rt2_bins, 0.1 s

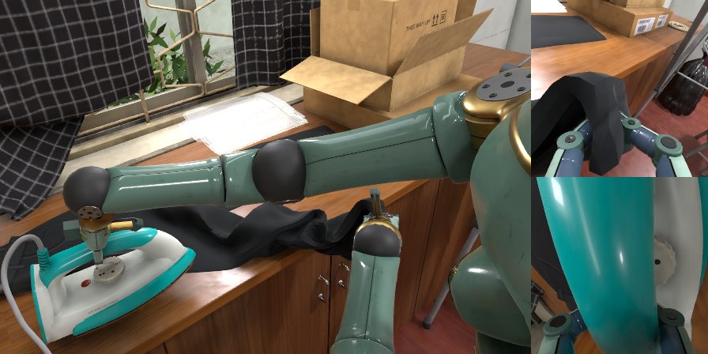R 597 -195 902, 35 -26 -90, -40 83 -39, 0, tips 0 -4 93, 0 0 92. L 140 -357 876, -15 -91 -38, -98 10 16, 0, tips 0 -2 94, 0 -6 99. Camera 233 253 1357, 15 -82 -55, -99 -14 -6

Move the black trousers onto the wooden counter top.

0 128 128 124 128 128 127 255 128 128 128 128 128 128 128 128 128 128 128 128 255 128 128 128 128 128 128
